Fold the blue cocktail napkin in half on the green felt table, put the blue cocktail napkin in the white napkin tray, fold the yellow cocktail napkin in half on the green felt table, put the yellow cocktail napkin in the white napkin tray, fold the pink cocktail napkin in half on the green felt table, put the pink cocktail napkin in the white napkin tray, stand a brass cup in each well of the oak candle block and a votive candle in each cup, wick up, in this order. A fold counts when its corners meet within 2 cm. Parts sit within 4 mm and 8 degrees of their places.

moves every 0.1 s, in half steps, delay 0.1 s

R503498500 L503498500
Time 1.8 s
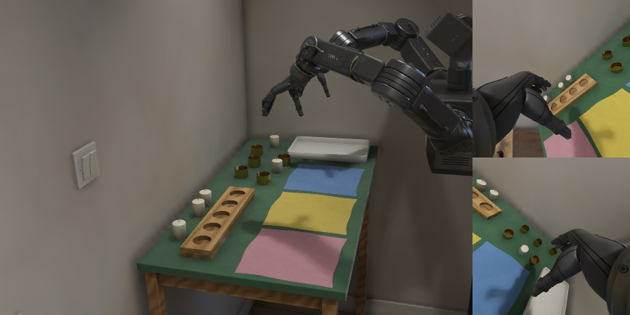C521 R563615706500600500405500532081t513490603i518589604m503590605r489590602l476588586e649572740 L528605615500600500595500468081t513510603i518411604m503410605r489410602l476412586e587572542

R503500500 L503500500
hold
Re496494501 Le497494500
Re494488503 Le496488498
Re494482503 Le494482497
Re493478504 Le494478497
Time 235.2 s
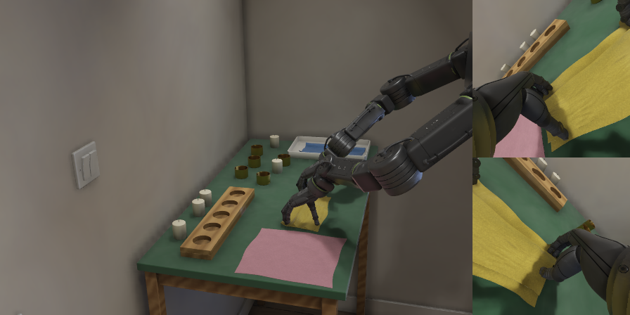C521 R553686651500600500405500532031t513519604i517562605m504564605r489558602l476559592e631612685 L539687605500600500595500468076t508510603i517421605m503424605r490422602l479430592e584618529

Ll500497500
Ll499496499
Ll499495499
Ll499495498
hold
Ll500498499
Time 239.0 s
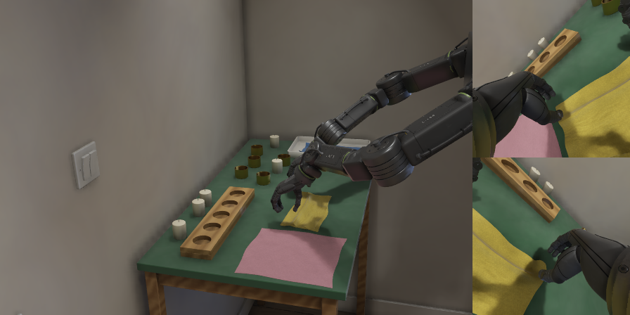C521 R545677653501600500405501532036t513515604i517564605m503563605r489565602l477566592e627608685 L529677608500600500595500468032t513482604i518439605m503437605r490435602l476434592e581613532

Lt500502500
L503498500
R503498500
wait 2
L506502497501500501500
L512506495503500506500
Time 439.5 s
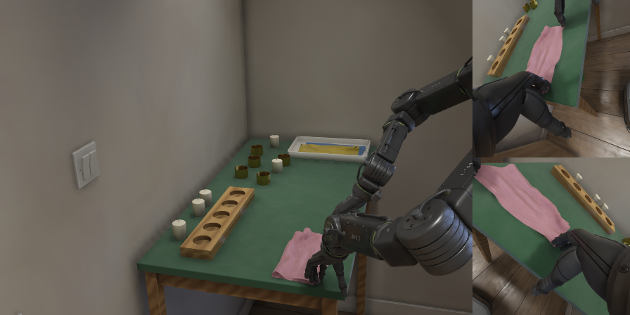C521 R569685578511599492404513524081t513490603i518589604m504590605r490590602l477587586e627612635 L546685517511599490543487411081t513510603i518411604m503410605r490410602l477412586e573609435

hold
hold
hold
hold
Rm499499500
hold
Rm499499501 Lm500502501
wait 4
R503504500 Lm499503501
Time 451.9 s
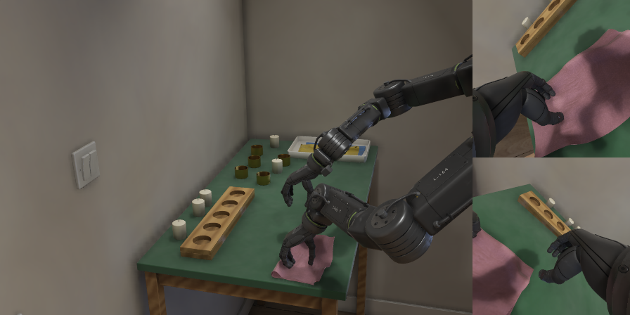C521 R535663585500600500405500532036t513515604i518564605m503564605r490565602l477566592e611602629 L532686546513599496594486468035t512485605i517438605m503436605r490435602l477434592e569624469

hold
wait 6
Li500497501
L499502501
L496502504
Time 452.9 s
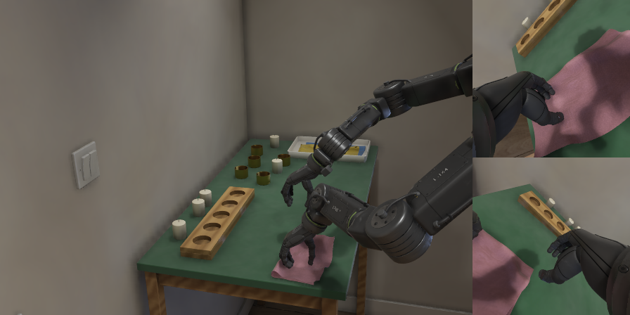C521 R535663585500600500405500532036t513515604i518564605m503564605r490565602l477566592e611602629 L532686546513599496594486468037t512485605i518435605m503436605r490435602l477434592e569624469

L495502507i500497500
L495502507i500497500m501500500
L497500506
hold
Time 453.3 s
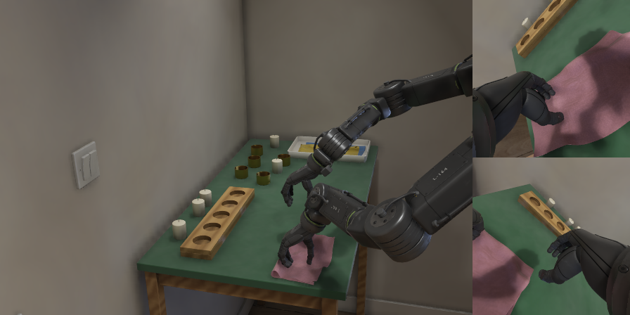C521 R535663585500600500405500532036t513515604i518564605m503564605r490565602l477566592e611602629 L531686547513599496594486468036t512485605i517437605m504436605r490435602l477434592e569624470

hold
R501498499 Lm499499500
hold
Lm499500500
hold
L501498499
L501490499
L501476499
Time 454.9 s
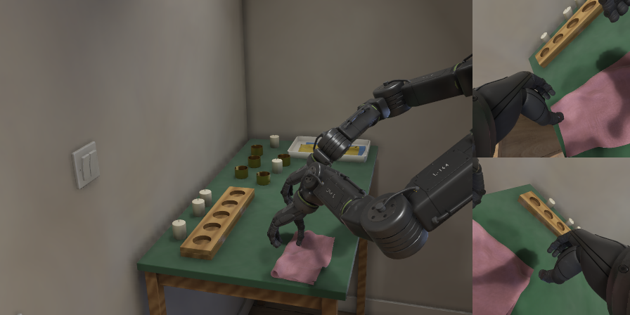C521 R534663585500600500405500532036t513515604i518564605m503564605r490565602l477566592e611602629 L523668543505600498595495468036t512485605i518436606m503436605r490435602l477434592e566618463

L477484483
hold
hold
L501498499
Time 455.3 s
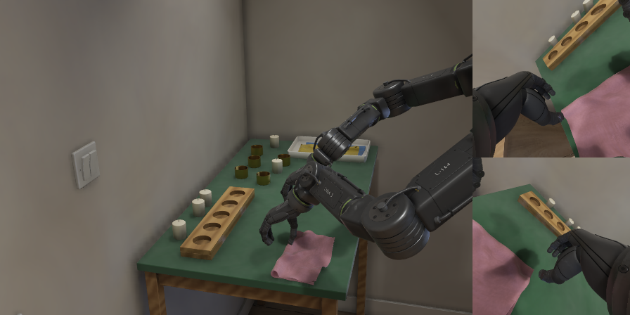C521 R534663585500600500405500532036t513515604i518564605m503564605r490565602l477566592e611602629 L519666540500600500595499468036t512485605i518436606m503436605r490435602l477434592e565617460

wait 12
R516502494499500499500
R530506486497500494500
R551512475496500490500
R567520466496500487500
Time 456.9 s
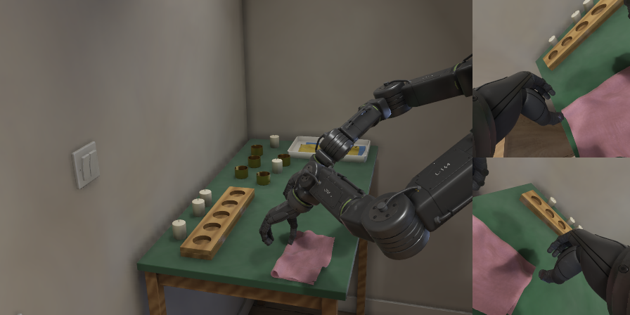C521 R537664584502600499405502532036t513515604i518564605m503564605r490565602l477566592e611603630 L519666540500600500595500468036t512485605i518436606m503436605r490435602l477434592e565616460

R574532462495500486500
R574542462495500486500e511522498
R569554466496500487500e512526495
R563562472496500490500e512528492
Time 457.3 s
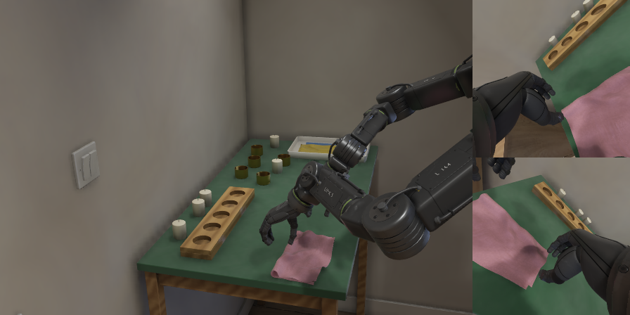C521 R549669578509600497406510532036t513515604i518564605m503564605r490565602l477566592e614606630 L519666540500600500595500468036t512485605i518436606m503436605r490435602l477434592e565617460

R552568477
R539566483499500496500
R526560490
R517546495
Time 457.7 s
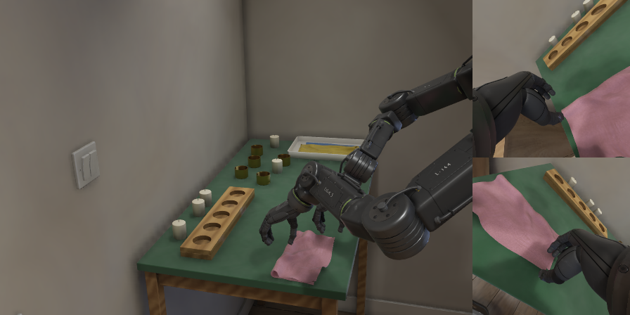C521 R557680574513599495406514532036t513515604i518564605m503563605r490565602l477566592e616611629 L519666540500600500595500468036t512485605i518436606m503436605r490435602l477434592e565616460

R510530499
hold
hold
hold
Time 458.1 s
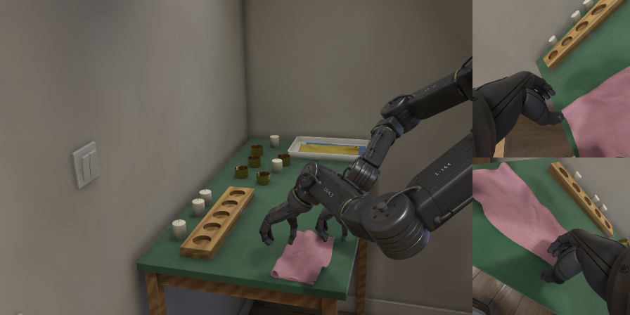C521 R558685574513599495406514532036t513515604i518564605m503563605r490565602l477566592e617614627 L519666540500600500595500468036t512485605i518436606m503436605r490435602l477434592e565617460

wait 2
R501500499
hold
R501502499
hold
R503502500
R503502500
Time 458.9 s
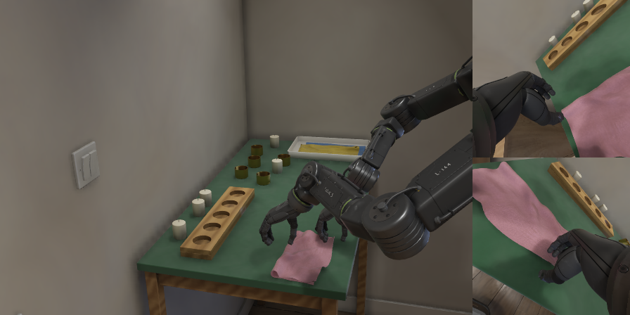C521 R558686574513599495406514532036t513515604i518564605m503563605r490565602l477566592e617614627 L519666540500600500595500468036t512485605i518436606m503436605r490435602l477434592e565617460

R503504500
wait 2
R503500500
R503500503
R503502506m500501500
R502502509m500501501
R502502511
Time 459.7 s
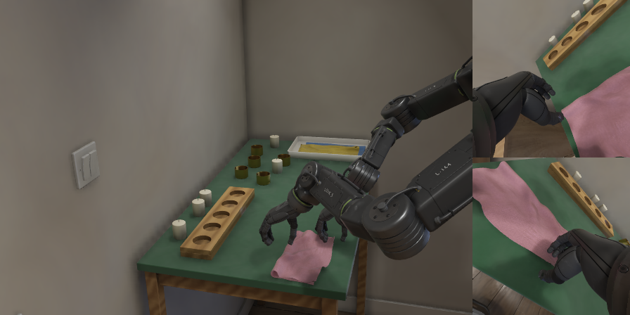C521 R558686574513599495406514532036t513515604i518563605m503563605r490565602l477566592e617614627 L519666540500600500595500468036t512485605i518436606m503436605r490435602l477434592e565617460

R504500513i500502501
R504502513
R502502511m500502500
Rm500502500
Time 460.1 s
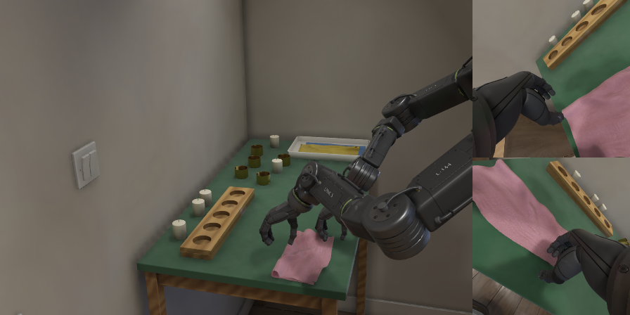C521 R558686576513599495406514532036t513515604i518563606m503563605r490565602l477566592e618614628 L519666540500600500595500468036t512485605i518436606m503436605r490435602l477434592e565616460

hold
hold
R503502503i499503500
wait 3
Ri500503500
R503494500500500500500
R501482501
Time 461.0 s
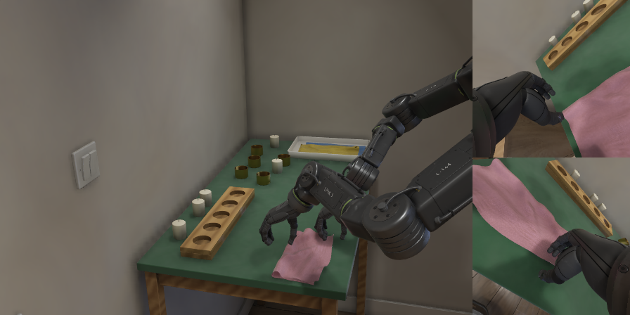C521 R558686577513599495406514532036t513515604i517563605m503564605r490565602l477566592e618614628 L519666540500600500595500468036t512485605i518436606m503436605r490435602l477434592e565617460

R500466503
R494444503501500501500i500499500m500499500
R486428505i500498500
R467426511503500506500
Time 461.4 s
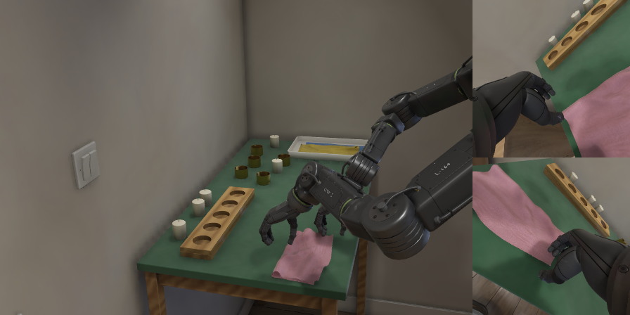C521 R558681577513599495406513532038t513515604i517566605m503565605r490565602l477566592e618612630 L519666540500600500595500468036t512485605i518436606m503436605r490435602l477434592e565617460

R450434519502500509500e479464506
R437448523505500512500
R430458527504500513500
R430470527504500513500
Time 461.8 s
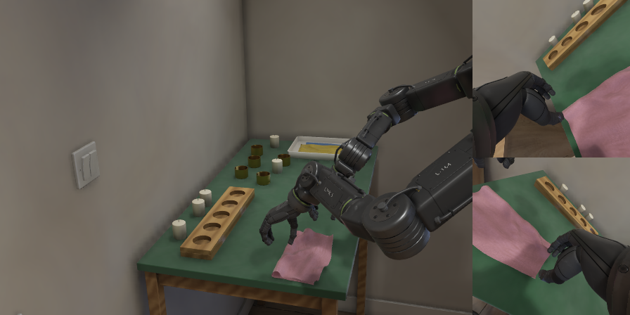C521 R550670580509600497406509532037t513515604i517564606m503564605r490565602l477566592e616607631 L519666540500600500595500468036t512485605i518436606m503436605r490435602l477434592e565617460

R435478524504500513500
R447486519504500510500
R461492514502500509500
R478496509
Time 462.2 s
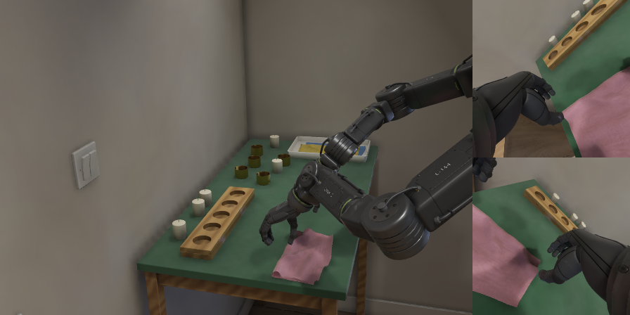C521 R539666584502600499405503532037t513515604i517564606m503564605r490565602l477566592e613605630 L519666540500600500595500468036t512485605i518436606m503436605r490435602l477434592e565617460

hold
R499498501501500501500
hold
hold
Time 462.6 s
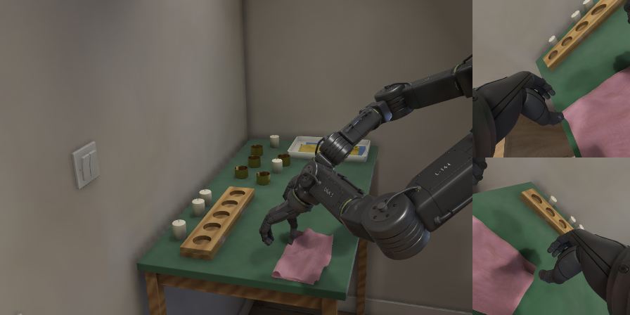C521 R536666585500600500405500532037t513515604i517564606m503564605r490565602l477566592e612605629 L519666540500600500595500468036t512485605i518436606m503436605r490435602l477434592e565617460

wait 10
L509498498501506501500t500496500i500504500m500504500r499504500l500504500
L514500495501514501500m500501500r499505500
L523502492501524501500t501485497i500508498m500504499r500504500
L529504490500530503500t500498500i500502500m500501500
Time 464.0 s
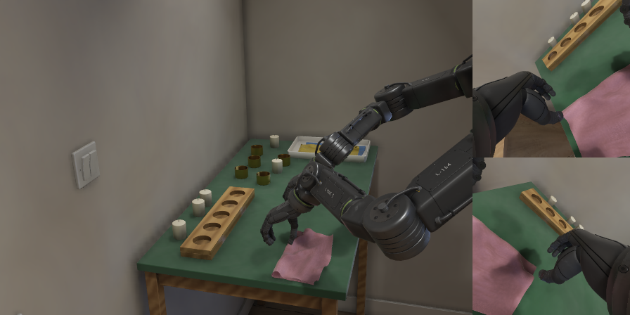C521 R536666585500600500405500532037t513515604i517564606m503564605r490565602l477566592e612605629 L519666540500600500594500465031t512483605i518439606m503438605r489438602l477437592e565616459

L532508490500536503500t501491498i500506499m500504500
L533512489501538501500t500505501i500497501m500501501
L535518487501538501500m500501500
L535520487501538501500
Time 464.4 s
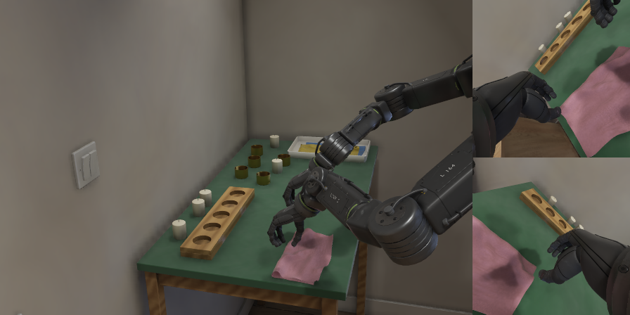C521 R536666585500600500405500532037t513515604i517564606m503564605r490565602l477566592e612605629 L524667539499600500585501448020t513475603i518444605m503441605r490440602l476438592e567616454

L535526487501538501500i500499500
L533530489501540501500
L533532489501540501500t500501500
L532536487501538501500
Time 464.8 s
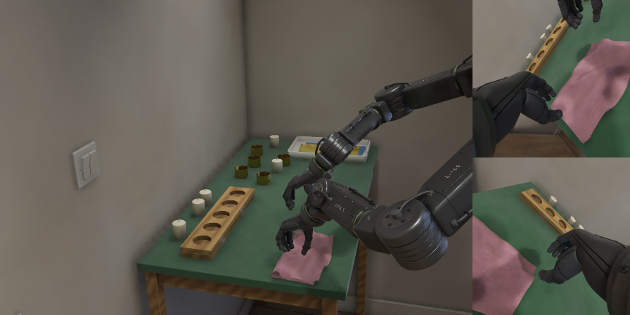C521 R536666585500600500405500532037t513515604i517564606m503564605r490565602l477566592e612605629 L529671537498600501572503431027t513480604i518441605m503441605r490440602l476438592e569615448

L527542486500538500500
L525550483501534499500
L519552480501526499500
L518548478500516500500e503498492
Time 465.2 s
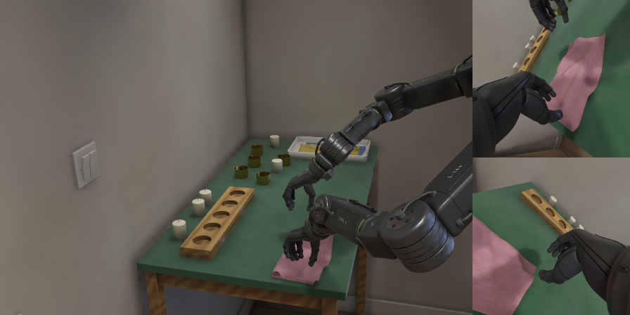C521 R536666585500600500405500532037t513515604i517564606m503564605r490565602l477566592e612605629 L534678534498600502555503417027t513481604i518441605m503441605r490440602l476438592e570614445

L518538478500508500500
L515526481
L512514486
L507506493
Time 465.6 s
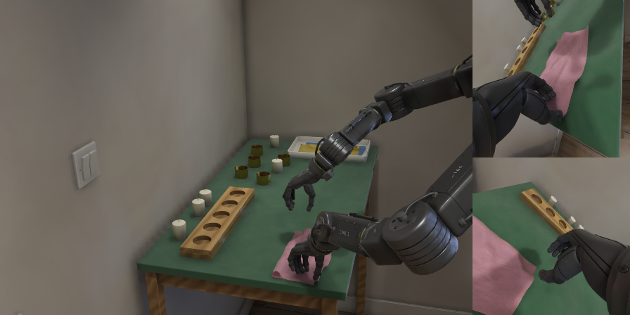C521 R536666585500600500405500532037t513515604i517564606m503564605r490565602l477566592e612605629 L536685531498600503549503413027t513481604i518441605m503441605r490440602l476438592e571614444

hold
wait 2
L503500500
L503502500
L503504500
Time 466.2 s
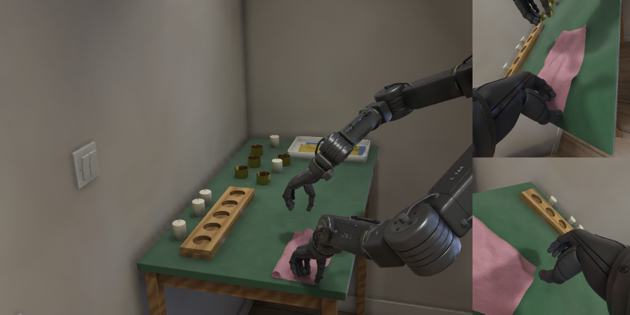C521 R536666585500600500405500532037t513515604i517564606m503564605r490565602l477566592e612605629 L537686530498600503549503413027t513481604i518441605m503441605r490440602l476438592e571614443

L503504500
L503506500
hold
L501504499
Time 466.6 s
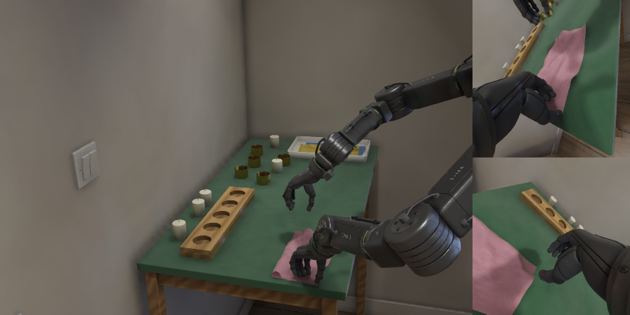C521 R536666585500600500405500532037t513515604i517564606m503564605r490565602l477566592e612605629 L537687530498600503549503413027t512481604i518441605m503441605r490440602l476438592e571614443

hold
L501502499
hold
hold
Lt501500501
hold
hold
L503504500
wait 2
L503506500497502500500
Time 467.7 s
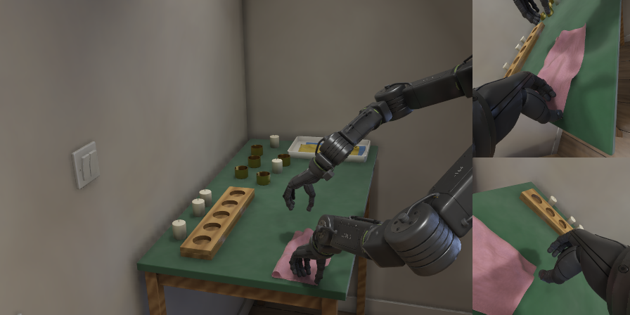C521 R536666585500600500405500532037t513515604i517564606m503564605r490565602l477566592e612605629 L537686530498600502549503413027t513481605i518441605m503441605r490440602l477438592e571614443

L501506501496502498500
L501508501494502497500
L501508501494500497500
Lt500501500
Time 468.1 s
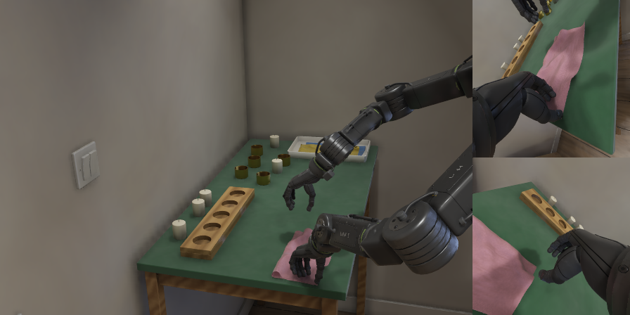C521 R536666585500600500405500532037t513515604i517564606m503564605r490565602l477566592e612605629 L537686530499600500548500412027t513481605i517441605m503441605r490440602l476438592e570614444

hold
L503508497499500499500
Lt500500499
Li500498501m500499501
Lm501498501
Lt501491500i500506500m500506500r500507500
hold
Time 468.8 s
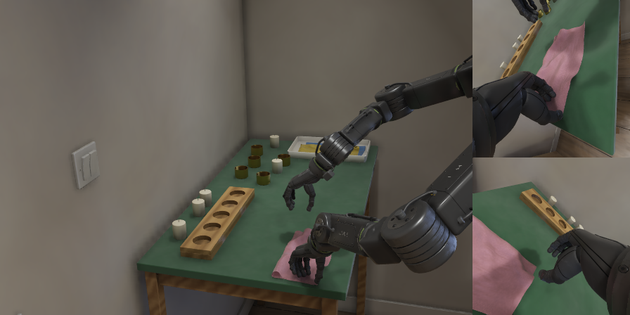C521 R536666585500600500405500532037t513515604i517564606m503564605r490565602l477566592e612605629 L537686530500600499548500412028t513481604i517441605m503441605r490440602l476438592e570614445

Lm500506500
L503508497
hold
hold
